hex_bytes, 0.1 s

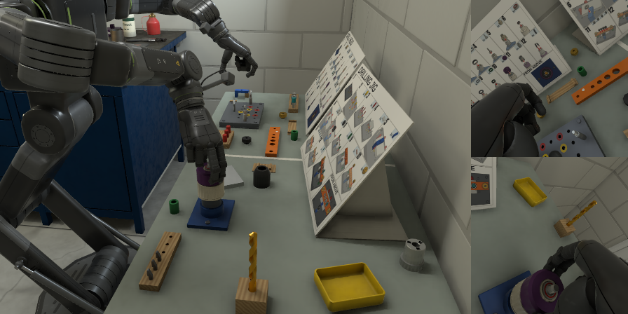R -58 416 741, 0 100 1, 43 1 -90, 53, tips 15 11 125, 23 79 125, 6 78 125, -10 43 56, -22 42 51. L 5 363 1263, 0 100 -1, -99 0 13, 33, tips 15 -14 108, 16 -80 109, 6 -44 74, -10 -41 66, -22 -40 60. Base. Camera 1334, 0 46 89, 100 1 0

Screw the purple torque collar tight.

8008008008017F48AC9B58008008008008008008008008008008008008008008007FF7FB802800800800A88800800800800800800800800800800800800800800800800800800
